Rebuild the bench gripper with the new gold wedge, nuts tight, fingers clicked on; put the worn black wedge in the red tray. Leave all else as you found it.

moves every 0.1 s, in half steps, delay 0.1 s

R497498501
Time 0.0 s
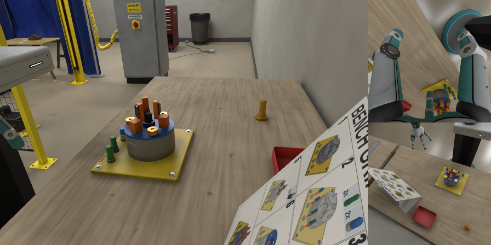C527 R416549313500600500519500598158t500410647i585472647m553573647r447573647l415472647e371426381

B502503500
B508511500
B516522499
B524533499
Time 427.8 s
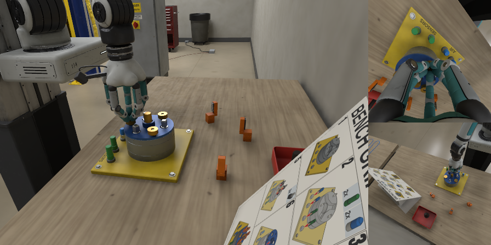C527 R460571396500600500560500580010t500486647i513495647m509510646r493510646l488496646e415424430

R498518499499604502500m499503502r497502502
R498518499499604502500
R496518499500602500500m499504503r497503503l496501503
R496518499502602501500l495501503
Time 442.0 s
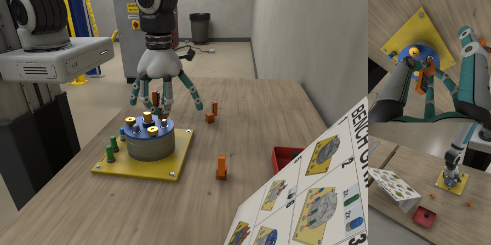C527 R483565391497600500479499402019t500483646i590471645m509515645r490515645l411471645e425428427

hold
R498506499500498500500
R498512499
R498514499500498500500
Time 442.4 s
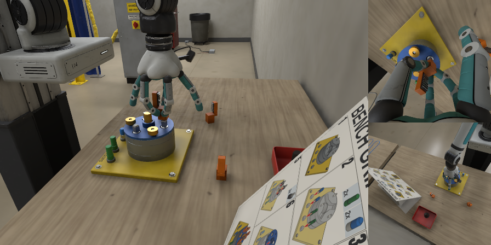C527 R483567391497600500480499402019t500483646i590471645m510515645r490515645l411471645e426428426

R497514501m492474483r509473481
R497510501
hold
hold
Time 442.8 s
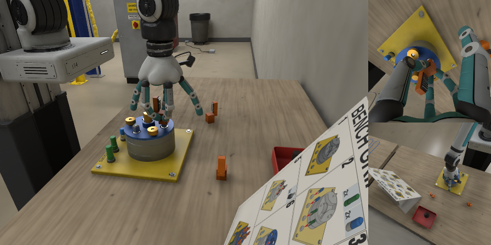C527 R483569391497600500481499402019t500483646i590471645m510515645r490515645l411471645e428429425

hold
R498504499
R498512499
R498512499m493474483r508472481
R498510499
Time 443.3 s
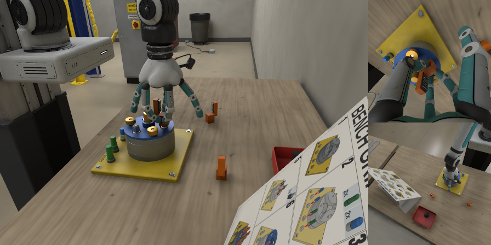C527 R483571391497600500481499402019t500483646i590471645m510515645r490515645l411471645e429430425

R497508501
R497508501
hold
hold
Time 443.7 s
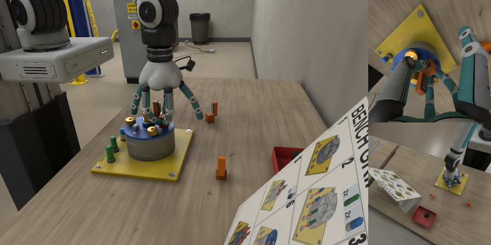C527 R483572391497600500481499402019t500483646i590471645m510515645r490515645l411471645e430430424

R497500501
R497494501
hold
hold
Rt500532476m494474484r507472482
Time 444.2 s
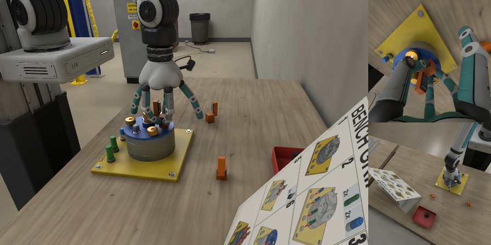C527 R483572391497600500481499402019t500482646i590471645m510515645r490515645l411471645e429430424

hold
Rt500517490m495488493r506487492
R498496499t500499500m499500500r501500500
Rm500501500r499500500
Rm501500500r499500500
Rt500500499m501500499r499500499
Rm501500499r499500499
Rt500496499i501500499m503503499r497503499l498499499
Rt500494500i512496494m505506501r495505501l488496493
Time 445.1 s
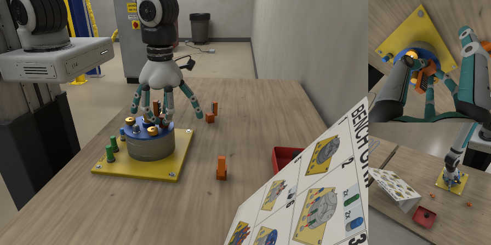C527 R483571391497600500481499402025t500479646i590471645m511517645r489517645l411471645e429430424

Rt500494500i516495490m505505501r495505501l485495491
Rt500497501i515495490r497503501l485495491
Ri510497492m501501501l488496491
Ri510497492l491497492
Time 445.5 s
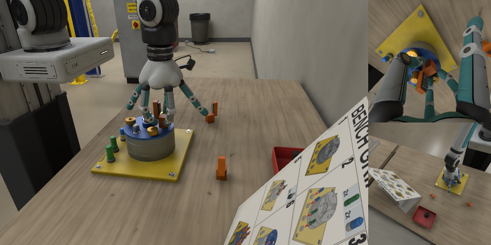C527 R483571391497600500481499402037t500473646i603466637m516522646r484522646l395466636e429430424

hold
Ri504499497l496499497
Ri503499497
R498492499
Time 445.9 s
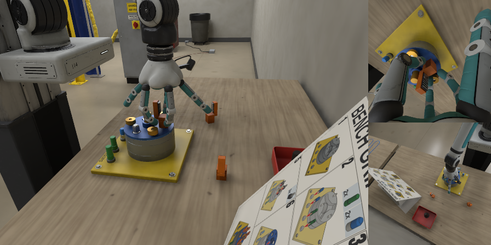C527 R483571391497600500481499402037t500473647i611464631m516522647r484522646l387464629e429430424

R498484499
R497472501
R497460501
R498440499
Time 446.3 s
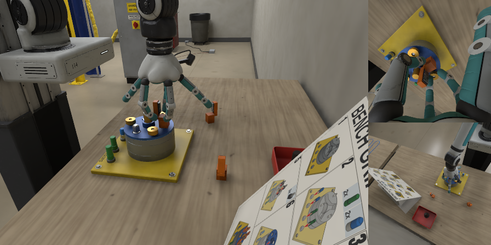C527 R483567391497600500481499402037t500473647i613463629m516522647r484522646l387464629e427429426

R500418500501496498500
R513422518501492498500
R534446547500486500500
R552472567502482501500
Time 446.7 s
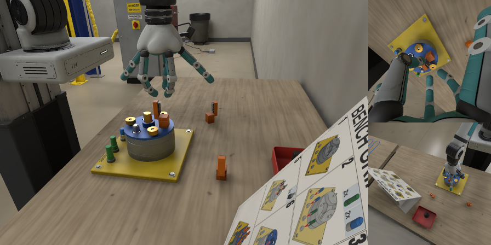C527 R486550396498600500487499401037t500473647i613463629m516522647r484522646l387464629e417424433

R560490574502480501500
R561498577501480498500
R560500578501482498500
R558504578501482498500
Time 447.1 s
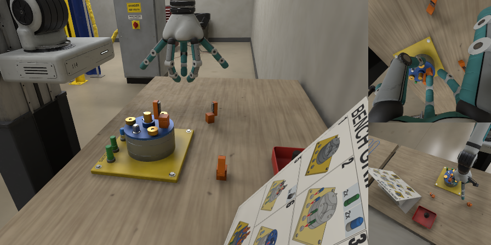C527 R500549413498600499502499400037t500473647i613463629m516522647r484522646l387464629e423425437

R557512575503480499500
R555528570503480499500
R549548563501480496500
R538566551501482496500
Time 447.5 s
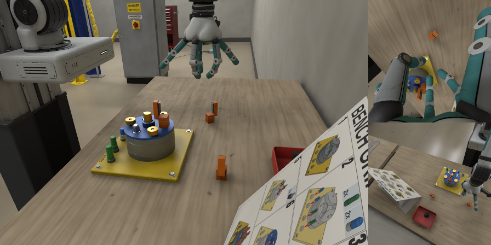C527 R512554428498600499515500401037t500473647i613463629m516522647r484522646l387464629e431428439

R527580536501482498500
R516582519501482498500
R506570507501484496500
R499548502501490496500
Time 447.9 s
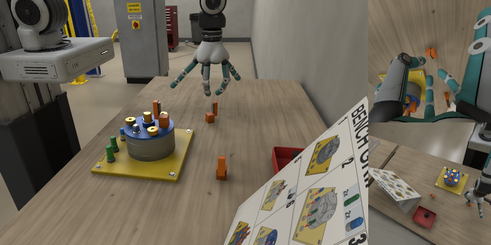C527 R517572435499600499529500404037t500473647i613463629m516522647r484522646l387464630e445436441

R496524500
R498506499
R498500499
R499500497
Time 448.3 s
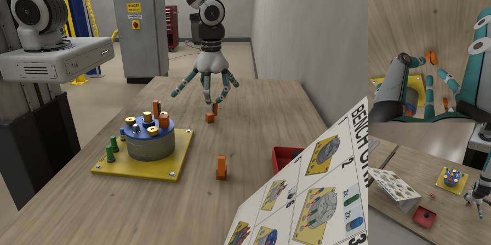C527 R518577435500600500531500405037t500473647i613463629m516522647r484522646l387464630e448439441

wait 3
R496498499
hold
hold
R498522499
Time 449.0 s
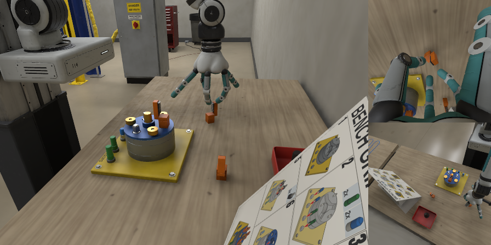C527 R517577435500600500531500405037t500473647i613463629m516522647r484522646l387464629e449439441

R496546499
R498552499
R498546499
R496536499
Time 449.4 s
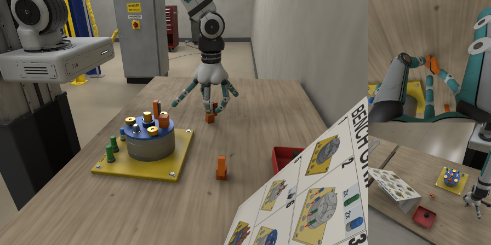C527 R517586435500600500531500405037t500473647i613463629m516522647r484522646l387464630e453443440

R496524499
R498514499
R498510499
hold
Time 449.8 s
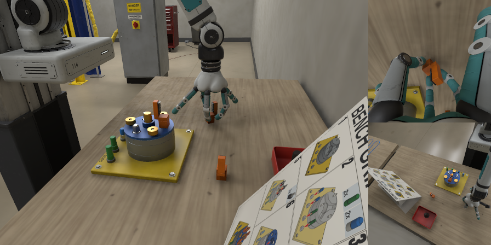C527 R517592435500600500531500405037t500473647i613463629m516522647r484522646l387464630e457447440

hold
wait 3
Rt500502500m499499500r500499500
Rt500505500m497496500r502497500
Rt500505500
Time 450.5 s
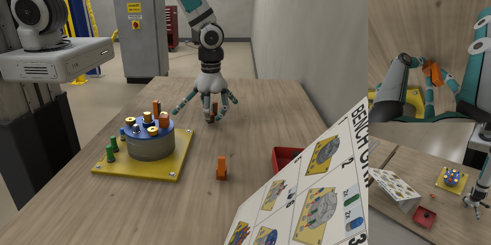C527 R517592435500600500531500405036t500474647i613463629m515522647r484521646l387464630e457447440

Rt500505500m497496500r503497500
Rt500505500m497496500r503497500
Rt500505500m497496500r503497500
Rt500505500m497495500r502496500
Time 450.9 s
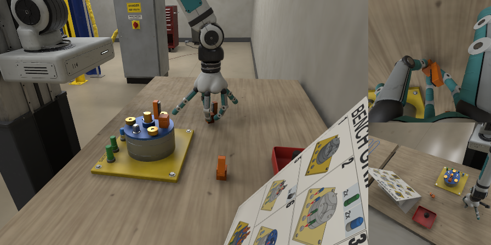C527 R517592435500600500531500405026t500480647i613463629m512517647r487518647l387464630e457447440

Rt500502499m499498499r500499500
Rt500514492i497501503m492489493r507490494l502500501
Rt500526482i494502505m486480485r514481486l504501504
Rt500533474i494502505m482474478r518475479l506502505
Ri494502505r516476480l506502505
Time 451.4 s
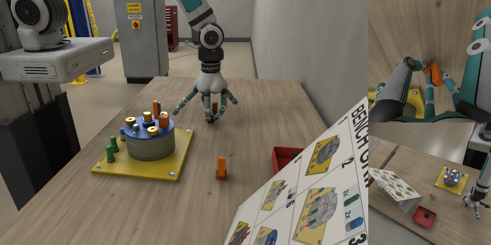C527 R517592435500600500531500405020t500483646i609465633m510516646r490516646l390464632e457447440

Rt500531476i494502505m484474479l506502505
Ri494502505r514475481l506502505
R496494499i494502504m485473479l506502504
R496486499i494502504l506502504
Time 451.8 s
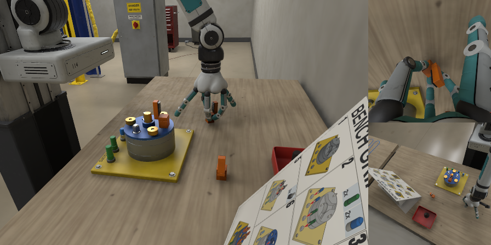C527 R517592435500600500531500405019t500484645i602467638m509516646r491516645l397467638e457447440

R499478497i495502503m486473479l505502503
R499470497i494502503l506502504
R498466499
R498476499i495501502r513475481l505501503
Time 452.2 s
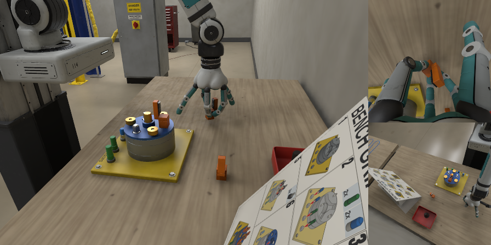C527 R517588435500600500531500405019t500484645i596469642m509516646r491516645l403469641e455444440

Ri495502502l502501501
hold
hold
R497460497500494500500i499500501m487472479l501500500
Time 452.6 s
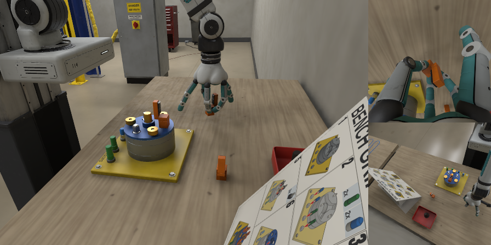C527 R517585435500600500531500405019t500484645i590471644m509516646r491516645l407470644e453443440

R494422493500488500500
R483404487500486500500r512474482l502500501
R475402480502484501500l503501501
R465408468503484499500
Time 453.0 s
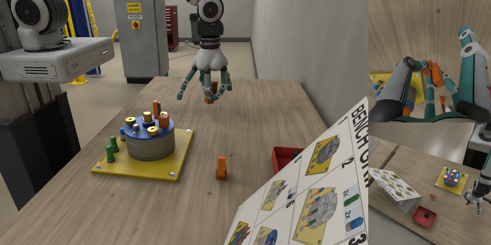C527 R515569434501600500540500408019t500484645i589471645m509516646r491516645l408470644e440433440

R453418454501484498500
R442434444500484500500
R432450436499482502500
R426470429500482500500
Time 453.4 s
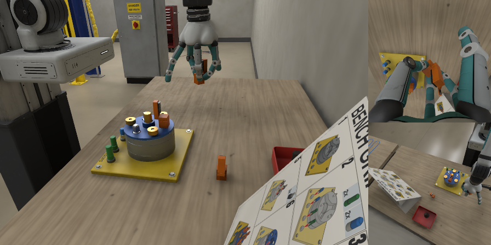C527 R506554425502600501550500413019t500484645i589471645m509516646r491516645l411471645e427427439

R423484426500484500500m488471479
R423492426500484500500
R423496428500484500500
R421500427498484499500
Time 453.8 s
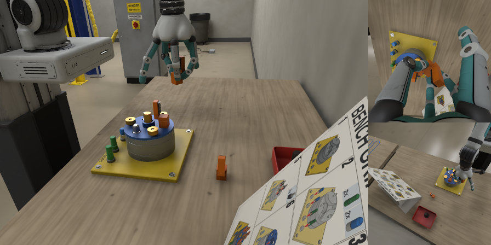C527 R488549407503600502562500422019t500483646i589471645m510515646r491516645l411471645e412422437

R421500425498484499500r511474482
R421500425499484502500
R426508429499484502500
R448538450498488499500
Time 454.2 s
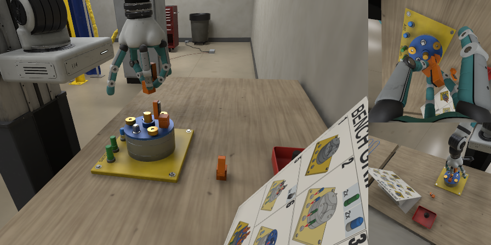C527 R471549391503600502572500430019t500483646i589471645m509515646r491516645l411471645e406421436

R472566472498494499500
R490566488
R497550497m489471479r510474482
R497528501
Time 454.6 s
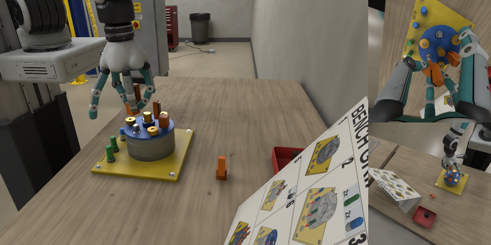C527 R466561386503600502575499433019t500483646i589471645m509515646r491516645l411471645e412423430

R497512501
R500504500
hold
Rr509474482
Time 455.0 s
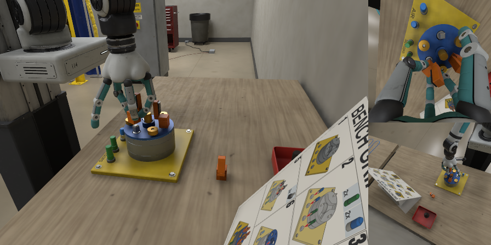C527 R466565386503600502575499433019t500483646i589471645m510515646r491515645l411471645e415424427

hold
hold
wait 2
R498506499m490471479r508474483
R498512499499500502500
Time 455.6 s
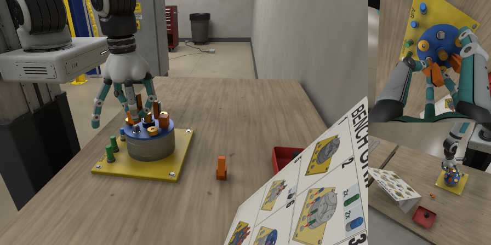C527 R466565386503600502575499433019t500483646i589471645m510515646r490515645l411471645e415424427

R500516500
R500514500
R497508501
hold
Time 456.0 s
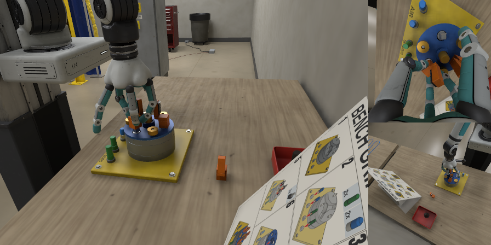C527 R466569386502600501574499433019t500483646i589471645m509515646r490515645l411471645e417425425

hold
Rm491471480r508474483
R498500499
R498506499
R498512499
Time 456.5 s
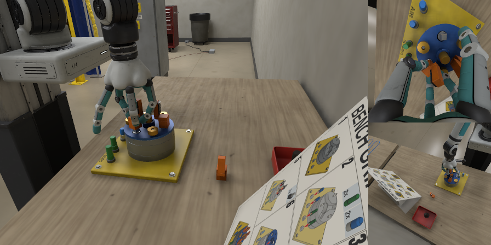C527 R466569386502600501575499433019t500483646i589471645m510515646r490515645l411471645e417425425

R498512499
R498510499
R497508501
R497508501m492471480r507474484
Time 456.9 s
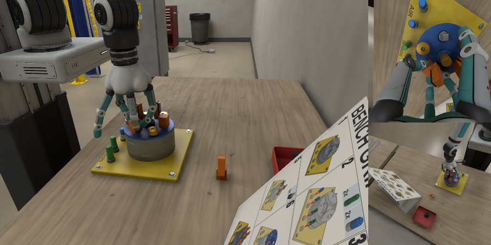C527 R466572386502600501575499433019t500483646i589471645m510515646r490515645l411471645e419426424

hold
hold
R497500501
R497494501
hold
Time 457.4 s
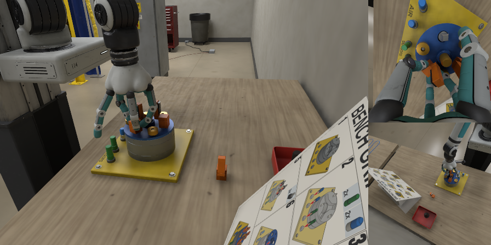C527 R466572386502600501574499433019t500483646i589471645m510515646r490515645l411471645e419426424

hold
Rt500525483m491478485r508482488
Rt500509495m498492496r502493497
Rt500499500m501500500r499500500
Rm501500500r499500500
Rm501500500r499500500
Rt500500499m501500499r499500499
Rt500498499m502502499r498502499
Rt500494500i508497496m505505500r495505500l492497496
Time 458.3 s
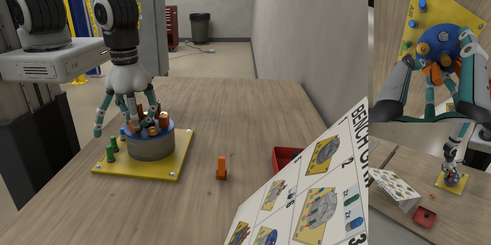C527 R466571386502600501575499433024t500480646i589471645m511517646r489517646l411471645e419426424

Rt500493500i513496492m506506500r494506501l487496492
Rt500495501i516495490m504504501r496504501l487496492
Ri513496491m501501501r499501501l487496491
Ri511497492
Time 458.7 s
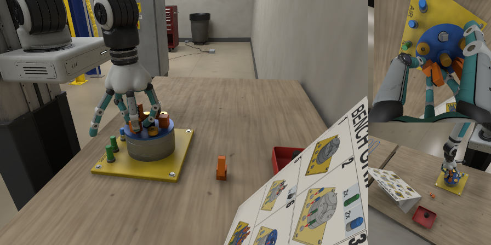C527 R466571386502600501575499433038t500473646i600467639m516522646r484522646l401468639e419426424

Ri507498494l493498495
Ri505498496l494498495
Rl495498496
R498498499i503499497
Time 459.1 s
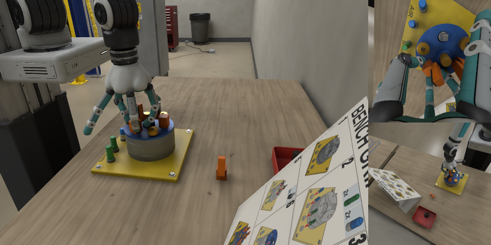C527 R466571386502600501575499433038t500473647i611464631m516522647r484522647l390464631e419426424

R498488499i501500498
R498478499i501500499
R498466499
R500452500
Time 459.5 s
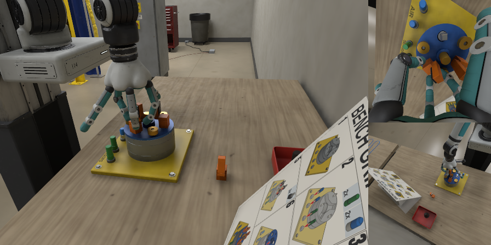C527 R466568386502600501575499433038t500473647i613464629m516522647r484522647l387463629e416425426

R500430500500498500500
R508416497500494500500
R536432484500490500500
R567460470501484503500
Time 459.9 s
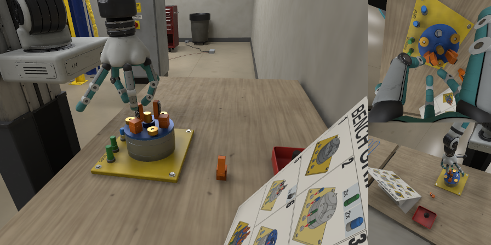C527 R468552385503600501577499436038t500473647i613463629m515522647r484522647l387463629e409422433

R585484462501482503500
R590496459500482500500
R590500459498482499500
R588502459498482499500
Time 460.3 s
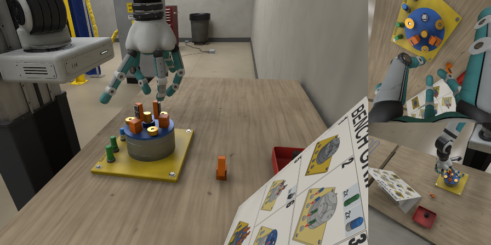C527 R487549377501600501585500447038t500473647i613463629m515522647r484522647l387463629e422427424

R588508461498482499500
R585518462498482499500
R577538465498482499500
R566556472501482498500
